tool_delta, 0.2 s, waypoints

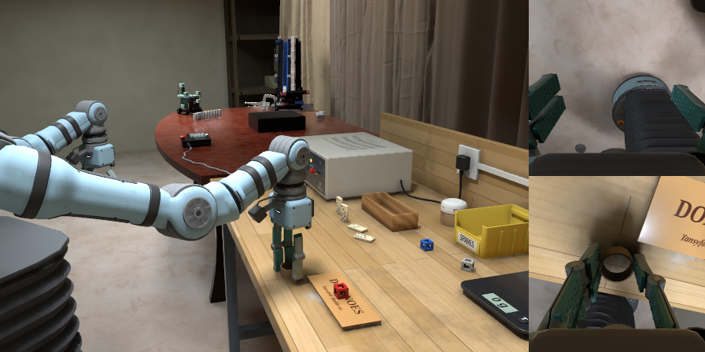R 41 423 839, 0 100 0, 48 0 -88, 38. L -450 383 1189, 0 100 0, 85 0 -52, 120. Camera 1211, -1 27 96, 100 3 0

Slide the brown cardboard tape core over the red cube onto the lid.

R501506486500500500496 L500500500
